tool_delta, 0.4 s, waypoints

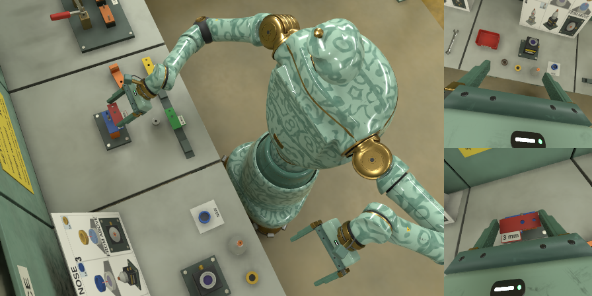R -221 1263 612, -75 56 -35, -42 1 91, 84. L 329 1050 119, -57 76 -31, -43 4 90, 110. Base. Camera 1376, 10 93 37, 99 -11 0

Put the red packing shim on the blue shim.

R505501509500500500487 L500500500 B500500500
